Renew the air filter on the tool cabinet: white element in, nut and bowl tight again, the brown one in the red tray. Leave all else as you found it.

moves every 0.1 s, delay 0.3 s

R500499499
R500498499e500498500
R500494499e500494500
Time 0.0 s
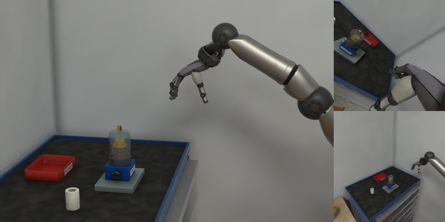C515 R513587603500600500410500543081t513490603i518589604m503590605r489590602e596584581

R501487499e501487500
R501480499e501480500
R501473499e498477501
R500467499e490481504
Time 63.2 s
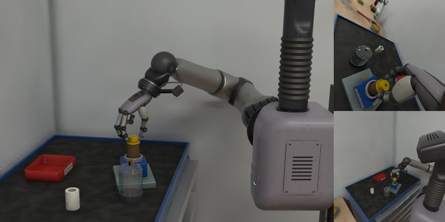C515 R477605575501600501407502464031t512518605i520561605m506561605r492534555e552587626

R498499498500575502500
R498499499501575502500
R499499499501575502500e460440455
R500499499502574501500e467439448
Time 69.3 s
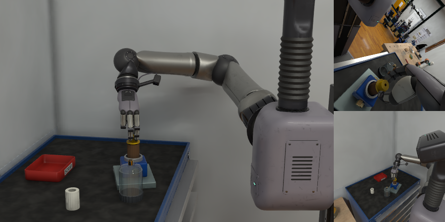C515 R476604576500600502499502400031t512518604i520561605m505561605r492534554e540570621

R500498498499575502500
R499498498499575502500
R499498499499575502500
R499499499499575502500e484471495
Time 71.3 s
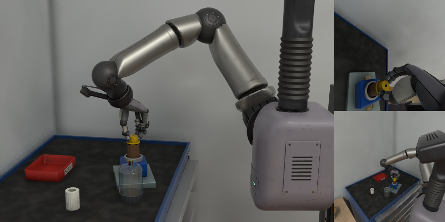C515 R476605575501600500571499571023t512522604i519557605m506557604r492534555e525534583

R501500499500493500500t503524492i499490496m499490495r500500497
R500500498500483500500t503530489i498487495m499486494
R501499499500466500500t503528488r500500498
R501499499500449500500t503528488i498487495m500486494r500500498e522491509
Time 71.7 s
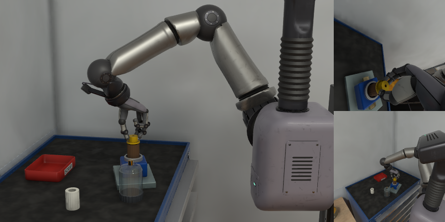C515 R476605575499600500579500561020t513523604i520554605m505555605r492534555e524532576

R501499500500435500500t503529487i498485495m500485494r500500498
R501499500501428499500t503531486i498484494m500484493r500500498e538495529
R501499500501426499500t503533484r500500498e540501539
R501500499501429499500t503532484r500500498e535521563
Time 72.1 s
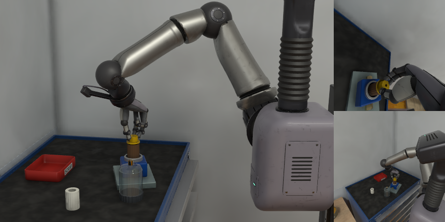C515 R476605575499600500551500586017t513525604i520554604m504554604r492534552e528530577

R501500499500431500500t503531485i497487495m500486493r500501498e529547584
R500500499500431500500t502529487i497488496m500487494r500501498e524576597
R500500499500429501500t501527489
R500500498500427501500t501526489m500488494r500501499e521618580
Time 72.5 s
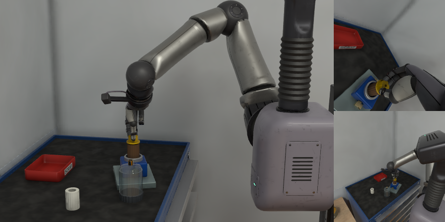C515 R476605575501600500476500597016t513525604i521553604m505553605r492534549e539530588

R500500498500425501500t500525489e521623560
R500500499500424501500t500524490i498488496r500501499
R500500500500424501500t502525490
R500500500500424501500
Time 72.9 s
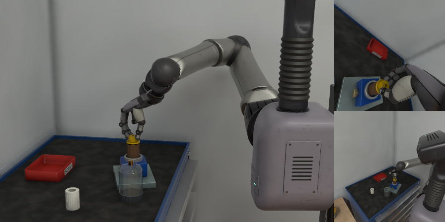C515 R476605575501600500415501552017t513525604i520554605m504554605r492535548e546556616

R500500500500423500500t502526489i499487495m500486494
R500500500500422500500
R499500500499422500500e490483499
R499500500499423501500
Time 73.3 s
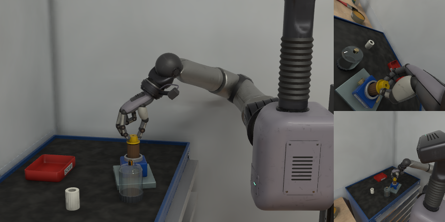C515 R477605575501600501404501473017t512525604i519554605m504554605r492536547e552585626

R499500499498422500500
R499499499498420500500
R499499499498421499500
R499498498499422499500
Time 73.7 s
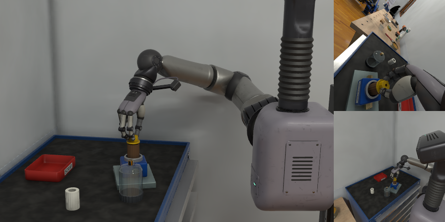C515 R477605575500600502454502411016t512525604i521553605m504555605r492536547e550583626

R499497498499422499500
R500496498500422499500
R500496498500426499500
R500496498500445499500
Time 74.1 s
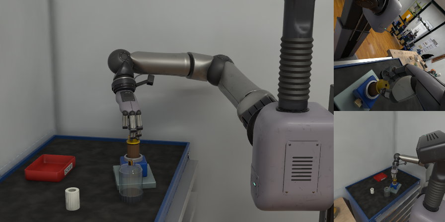C515 R476605575499600501536501407016t512525604i521553605m504555605r492536547e536570620

hold
R501496498
hold
hold
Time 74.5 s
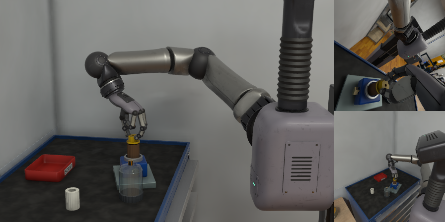C515 R476604575500600500591500457016t512525604i521553605m505555605r492536547e522563609

hold
Rt502519493i497491497m500489496
R501497498500503500500t500507498i499497499m500496498e503494499
R501498498500513500500t500499500i500501500m500501500e507493501
R501498498500526500500t500498500i501502500m500502500
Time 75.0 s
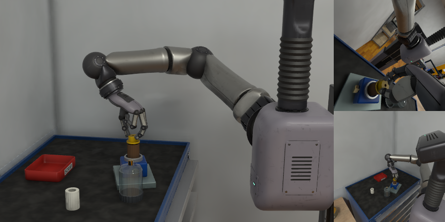C515 R476604575500600500592501461016t512525604i521554605m505555605r492536547e521562608

R501498499500544500500t500497500i501503500m500503500
R501500499500558500500t500496500i500504500m500504500
R501501500499567500500t500495500i500504500m500504500r500499504
R501500499499572501500i499503500e548528533
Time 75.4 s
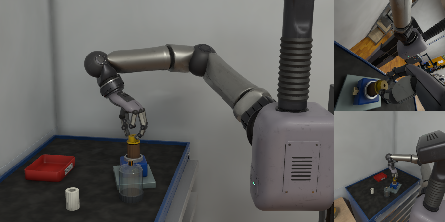C515 R476604575499600501585501447021t512523604i521556605m505556605r492536547e523561609

R501500499499574501500r500499504
R501500497499574500500t501499501m501501500r500499505e546548528
R500499497498574500500
R500499497498574501500r500499503
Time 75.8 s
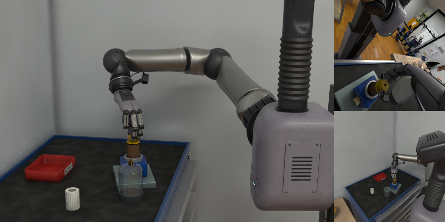C515 R476604576499600502529502404030t512518604i521560605m505560605r492535550e534565617

R500498498498574501500r500500502
R500498498498574502500
R499498498499575502500
R499499498499575502500
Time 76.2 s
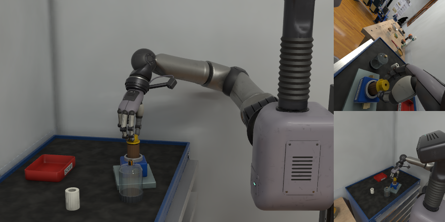C515 R477605575501600502443502418031t513518605i520561605m506561605r492534555e550583626

R498499498499575502500e489479497
R498499499499575502500
R499499499500575502500
R499499498500575502500e460443479
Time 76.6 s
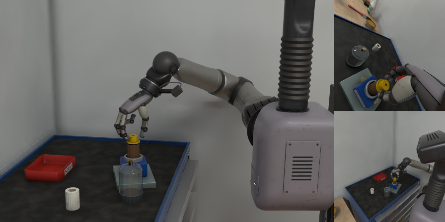C515 R477605575501600501401502484031t513518605i520561605m506561605r492534556e552586626

R499498498501575502500
R499499498501575502500
R499499498501574502500e461438455
R500500499501574502500e468438448
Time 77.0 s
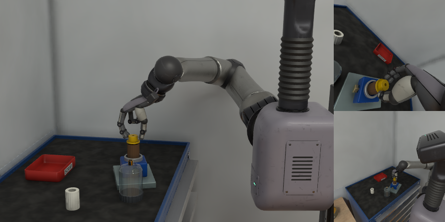C515 R477605575502600500420501560031t513518605i520561605m506561605r492534556e541569621

R500499500502575501500e476437440
R501498500502575501500e482441434
R501498500502575501500e485448429
R500497500501573502500t500502500i500498501m500497500e488458430
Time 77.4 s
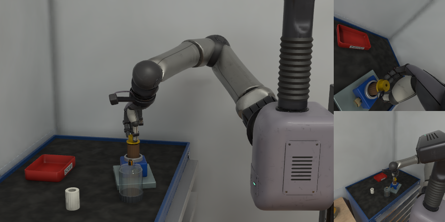C515 R476605575501600499487501599031t513518605i520561605m506561605r492534556e530550606

R500497499501562502500t500507499i499498500m500496499r500500499e490470439
R499497499501548502500t500504500i500497500m500496500r500499500e492481452
R499497498500529501500t500505500i500494500m500495500r500499500e495488467
R500498499t500499500i500495500m500496500r500500501
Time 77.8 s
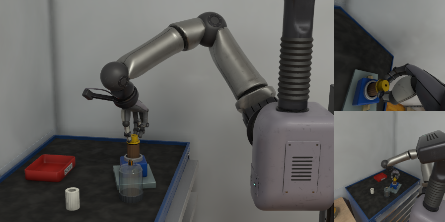C515 R477605575501600500555499584029t513519605i520560606m506560605r492534556e526538590

Ri500495500m500495500
R501499499500499500500t501514496i499495498m499494497r500501499
R500499499500488500500t503528489i498489495m499488494r500500497
R500499498500476500500t505537482i497484493m499484491
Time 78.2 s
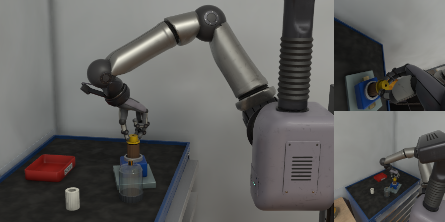C515 R476605575500600500579500561022t512521605i520554606m506555606r492533556e524532577

R501499499500457500500t504534484r500500498
R501499499500442500500i498483494m499483492r500500498e528491512
R501499500501431500500r500500498
R501499499501426500500i498484494m500484492r500500498e541497533
